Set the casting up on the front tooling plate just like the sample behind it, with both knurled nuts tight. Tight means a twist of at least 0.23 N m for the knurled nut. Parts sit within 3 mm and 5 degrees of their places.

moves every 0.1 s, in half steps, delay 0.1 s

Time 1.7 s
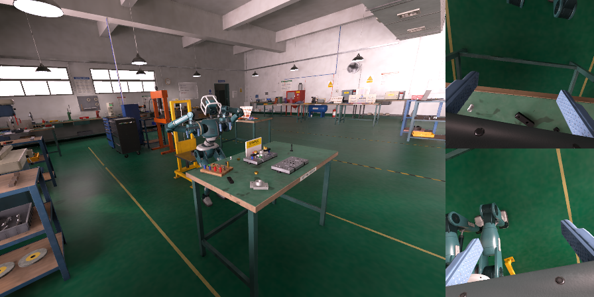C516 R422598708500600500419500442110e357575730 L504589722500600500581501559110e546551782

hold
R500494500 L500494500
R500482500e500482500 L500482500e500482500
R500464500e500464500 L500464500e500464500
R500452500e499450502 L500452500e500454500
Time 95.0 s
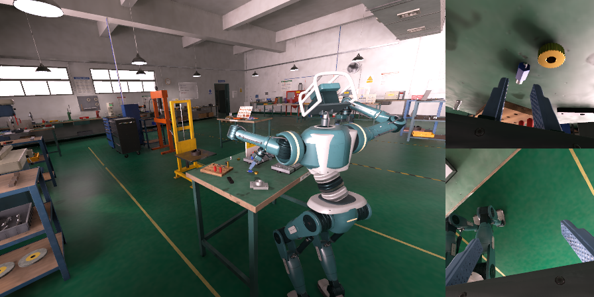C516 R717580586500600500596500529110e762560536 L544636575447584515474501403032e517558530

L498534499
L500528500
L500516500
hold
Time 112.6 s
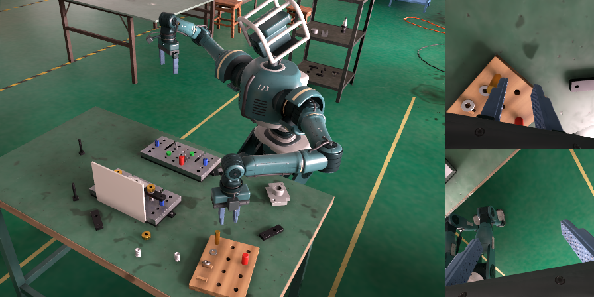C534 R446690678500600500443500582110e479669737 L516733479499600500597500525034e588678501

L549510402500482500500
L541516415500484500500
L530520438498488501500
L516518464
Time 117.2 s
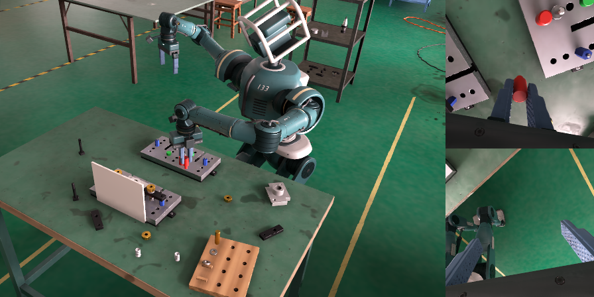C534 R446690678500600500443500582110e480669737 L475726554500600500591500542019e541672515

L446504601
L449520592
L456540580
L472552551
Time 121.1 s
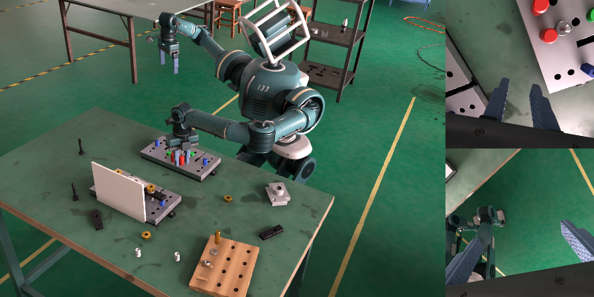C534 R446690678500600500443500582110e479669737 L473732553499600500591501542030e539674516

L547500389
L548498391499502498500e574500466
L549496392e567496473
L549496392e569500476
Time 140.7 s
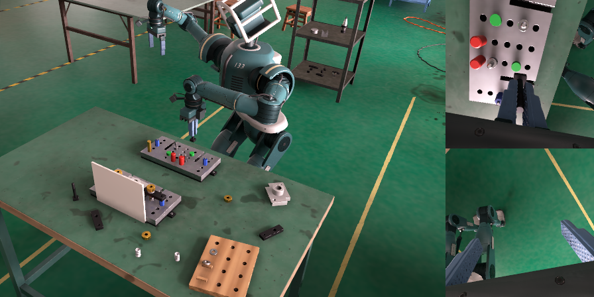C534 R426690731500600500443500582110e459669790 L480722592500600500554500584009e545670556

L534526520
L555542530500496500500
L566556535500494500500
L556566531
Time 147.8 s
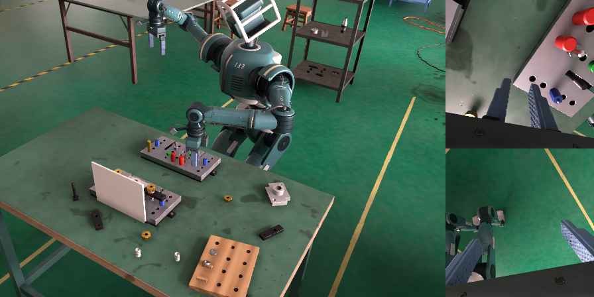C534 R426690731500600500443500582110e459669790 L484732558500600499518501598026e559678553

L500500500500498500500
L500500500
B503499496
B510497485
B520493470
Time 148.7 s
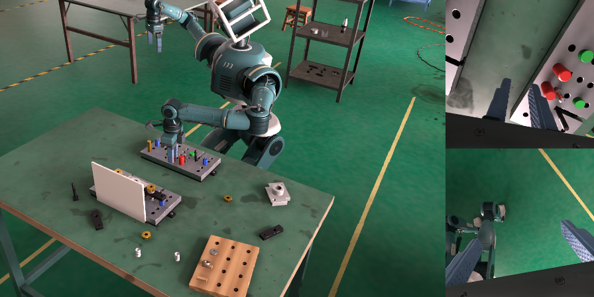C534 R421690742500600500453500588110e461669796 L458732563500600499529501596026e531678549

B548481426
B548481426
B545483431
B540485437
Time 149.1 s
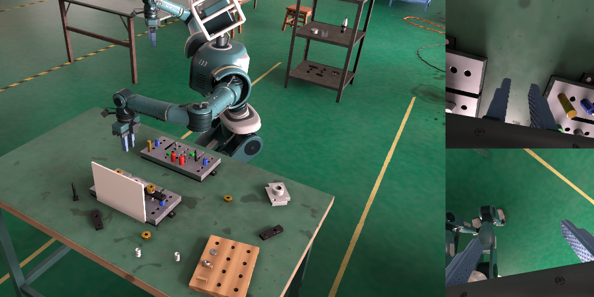C534 R414690763500600500473500596110e465669807 L412732580500600499549501587026e481678550

B534487447
B525490461
B516494475
B507498489
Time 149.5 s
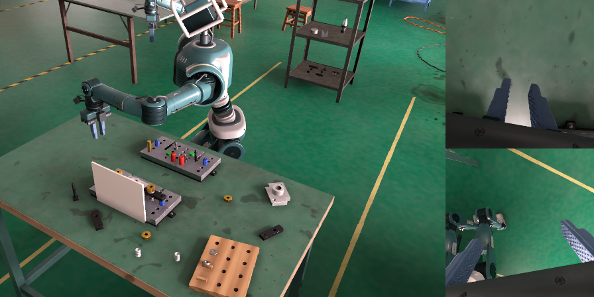C534 R413690778500600500489500599110e470669814 L382732598500600499562501579026e445677558

hold
hold
hold
hold
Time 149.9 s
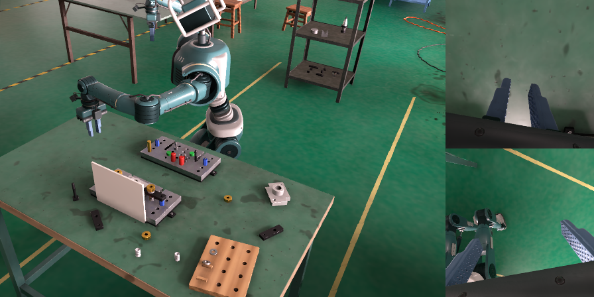C534 R413690780500600500491500600110e471669815 L379732601500600499563501577026e441677559

hold
hold
L501498480500492500500
L499494457500484500500
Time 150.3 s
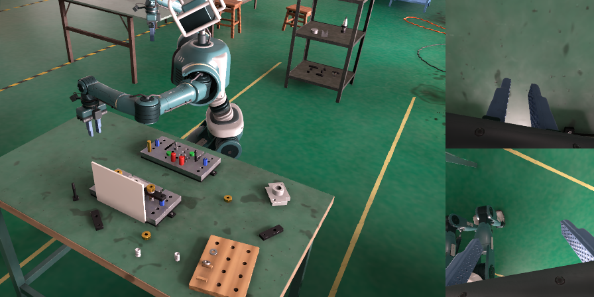C534 R413690780500600500491500600110e471669815 L379732601500600499563501578026e441677559

L501492431500472500500
L502490416500466500500
L499490405500462500500
L497490402500460500500
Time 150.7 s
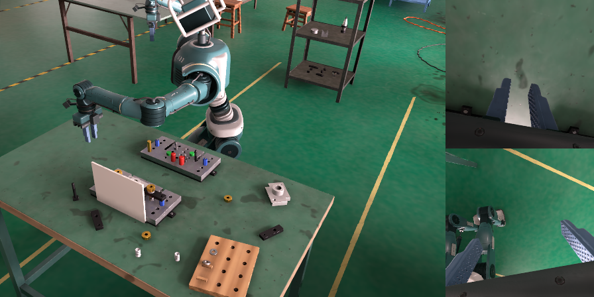C534 R413690780500600500491500600110e471669815 L379730585500600499545501589026e447678556

L499490401500460500500
L500490402500462500500
L501492404498462501500
L504494404498460501500
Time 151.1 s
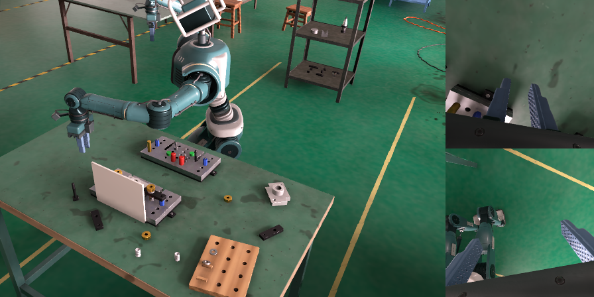C534 R413690780500600500491500600110e471669815 L378728565500600500518500598026e452678553

L503492403500460500500e506490498
L501490404500462500500e498492501
L500486402498462501500e491494504
L501490404497460500500
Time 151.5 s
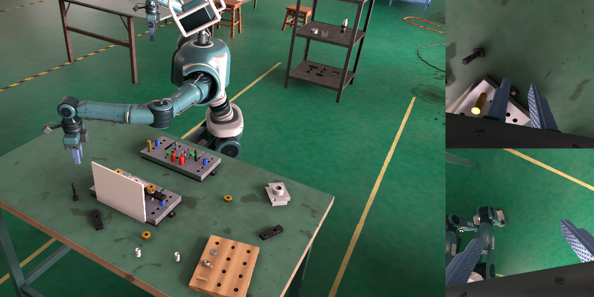C534 R413690780500600500491500600110e471669815 L379726544500600500489500599026e453677553

L502500408497462500500
L501512421500468500500
L500530448500480500500
L500540476498490501500
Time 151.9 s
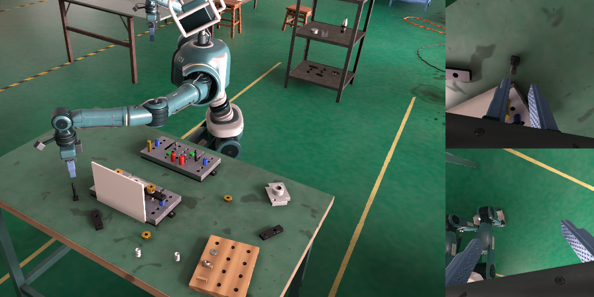C534 R413690780500600500491500600110e471670815 L379727526500600500464500593026e449677555

L500530493
hold
hold
hold
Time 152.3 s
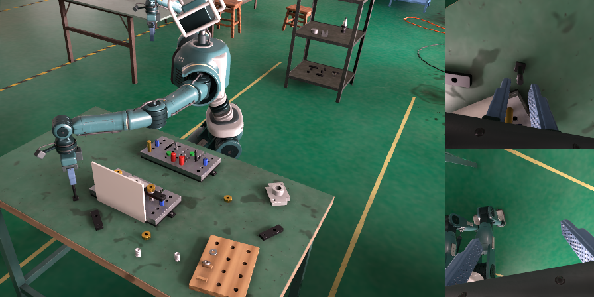C534 R413690780500600500491500600110e471670815 L379732524500600499462500592026e448679555

L499518498
L499538498
L497556500
L497558502500498500500
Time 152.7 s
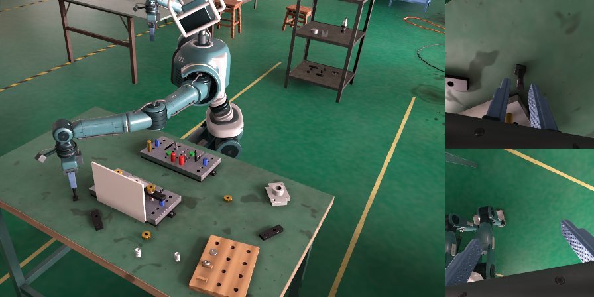C534 R413690780500600500491500600110e471670815 L379738524500600499462501592026e448681555

L498546501
L498530501
L500516500
hold
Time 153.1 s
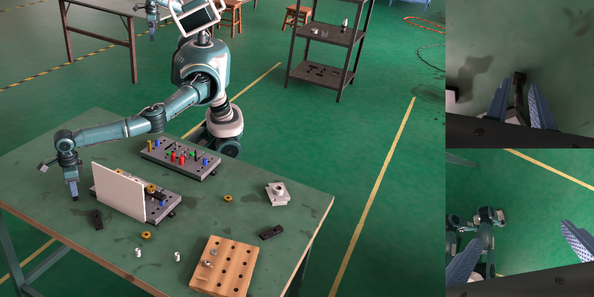C534 R413690780500600500491500600110e471670815 L379746525500600499461501592026e447685556

hold
L500500500500500500474
hold
hold
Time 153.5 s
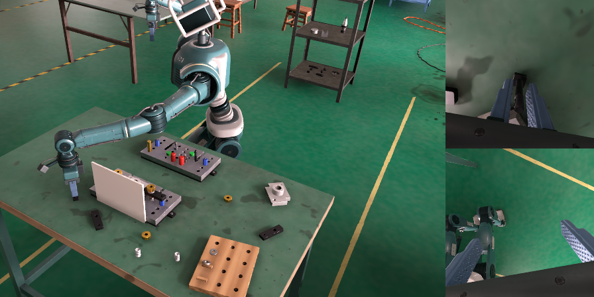C534 R413690780500600500491500600110e471670815 L379747524500600499461501592016e447685556

hold
hold
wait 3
L500480500
L500456500
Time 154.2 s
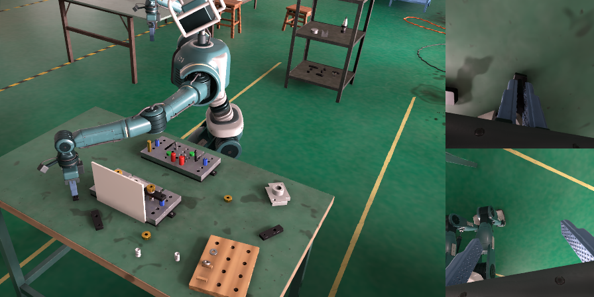C534 R413690780500600500491500600110e471670815 L379747524500600499461501592009e447685556

L500426500
L503412505502502499500
L508422536500506497500
L511446571499512498500
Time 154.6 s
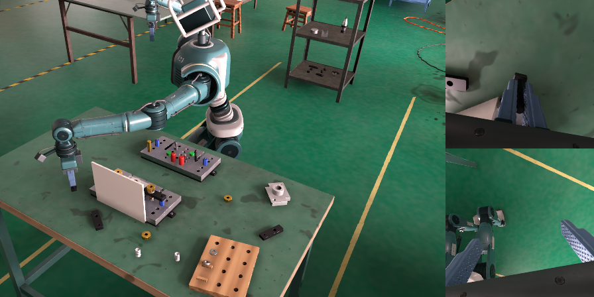C534 R413690780500600500491500600110e471670815 L379733525500600500461500592009e448680555

L512470597500516500500
L511486607501516502500e538492485
L512496611502516499500
L511498610502516499500
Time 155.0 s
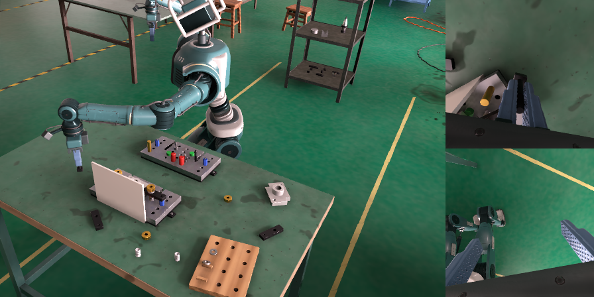C534 R413690780500600500491500600110e471670815 L381725543500600499471501596009e456678552

L513498608502516499500
L514498607502516499500
L516500606502518499500
L516500606502518499500
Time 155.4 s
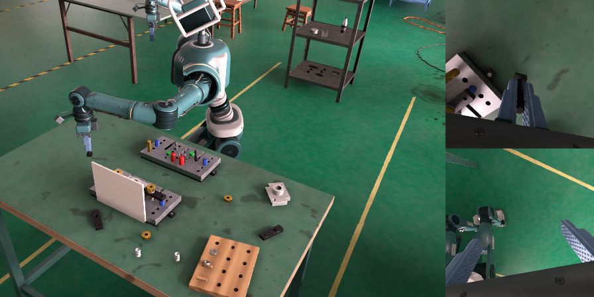C534 R413690780500600500491500600110e471670815 L384725565500600499482501598009e457677551

L515502605502516499500
L512502601502516499500e474490511
L512502604502518499500
L512498601500516500500
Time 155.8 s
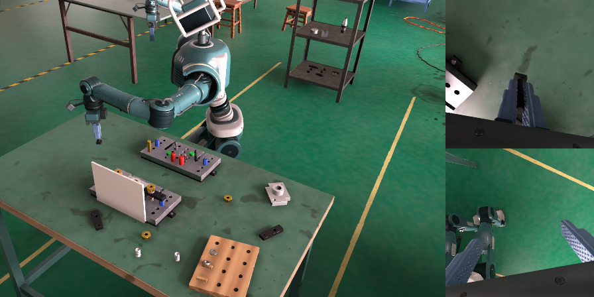C534 R413690780500600500491500600110e471669815 L387725587500600499495501600009e453677553

L512500580500512500500
L508502553503508500500
L505502528503504500500
L502500510500502500500
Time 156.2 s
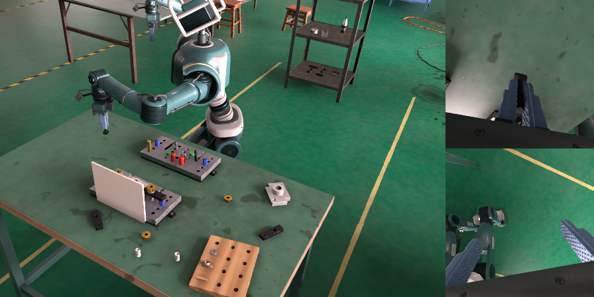C534 R413690780500600500491500600110e471669815 L390725604500600499504501600009e447675556

hold
hold
L499500498 B499500500
B495503500
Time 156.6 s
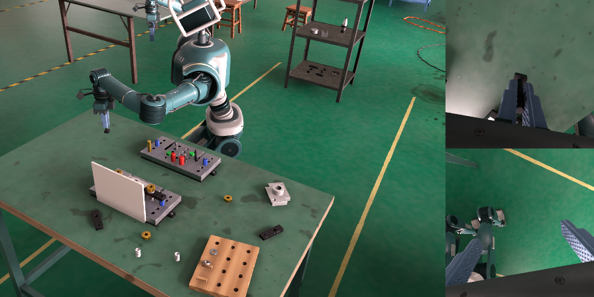C534 R413690780500600500491500600110e471669815 L390725605500600499505501600009e446675556

B488508500
B480515500
B471521500
B464526500
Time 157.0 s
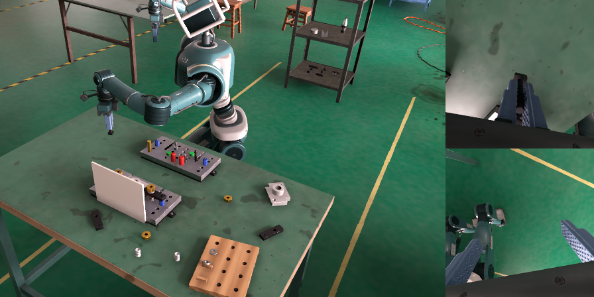C534 R419690777500600500491500600110e476669812 L396725602500600499505501600009e451675554

B458530500
B453533499
B451535499
B449537499
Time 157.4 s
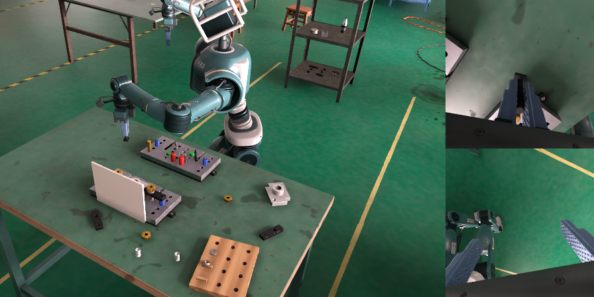C534 R439690765500600500491500600110e494669801 L415725590500600499505501600009e469675543

B449537500
B450535500
B453533500
B457531499
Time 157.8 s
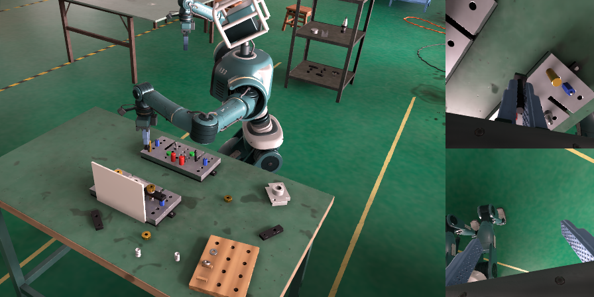C534 R462690752500600500491500600110e517669788 L438725577500600499505501600009e492675530

B463526499
B469521500
B477516500
B486510500
